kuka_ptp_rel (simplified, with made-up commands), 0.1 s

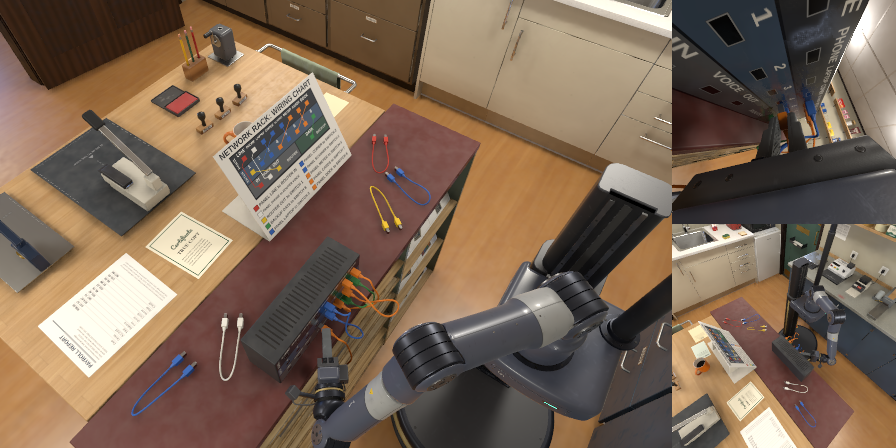R joints 32 79 63 -73 102 -125, 339 -416 946, -78 -62 -1, 0 0 100, 13. Torso joints 583. Base. Camera 673 -162 2005, -48 -33 -82, -57 82 0

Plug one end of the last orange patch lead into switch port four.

PTP_REL {A1 0.10, A2 0.09, A3 -0.28, A4 -0.12, A5 0.00, A6 -0.21}
GRIP(0.3)
